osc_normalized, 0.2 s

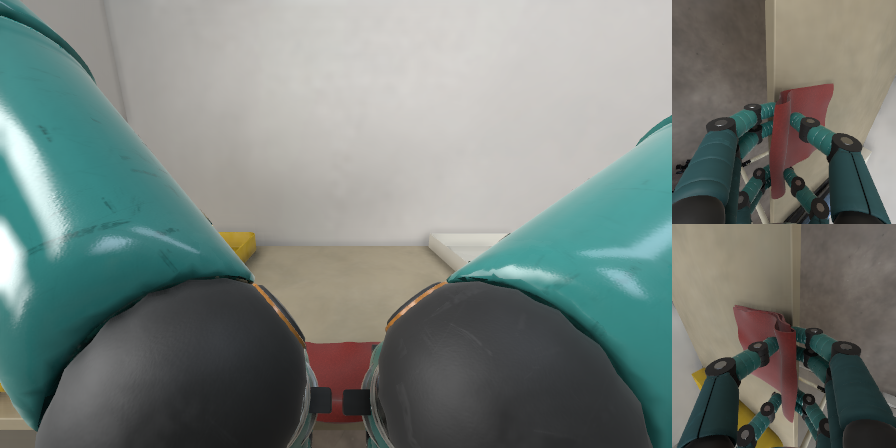R 408 -50 25, 60 0 -80, -80 -1 -60, 7, tips 0 -13 144, 12 12 146, -12 11 146. L 409 44 27, 60 -1 -80, 80 -1 60, 10, tips 0 14 145, 12 -13 146, -12 -13 146. Base. Head 0 14. Camera 201 0 288, 97 0 -25, 0 -100 0

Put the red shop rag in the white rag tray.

[-0.007, -0.003, -0.003, 0.000, 0.000, 0.000, 1.00, 0.000, 0.030, -0.008, 0.000, -0.020, -0.005, 0.000, -0.015, -0.006, -0.006, 0.000, -0.003, 0.000, 0.000, 0.000, 1.00, 0.000, -0.045, -0.019, 0.000, 0.038, -0.012, 0.000, 0.038, -0.012, 0.000, 0.000, 0.000, 0.000, 0.000]
